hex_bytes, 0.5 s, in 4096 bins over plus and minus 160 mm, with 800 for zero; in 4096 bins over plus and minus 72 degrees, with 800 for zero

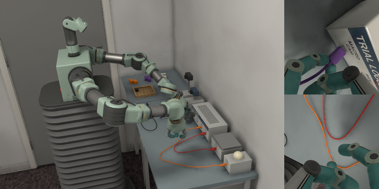R 112 893 1274, 8 89 46, -14 47 -87, 30, tips 0 28 102, 18 10 147, -18 10 147. L 211 987 1585, 50 86 7, 85 -51 16, 17, tips 0 -28 100, 9 -8 146, -8 -6 145. Base. Camera 1033, -3 46 89, 100 7 0

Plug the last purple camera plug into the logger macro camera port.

8097F87FC800800800C9280080080080080080080080080080481E815800800800FA38008017FA80280C7FF7F4811802800800800
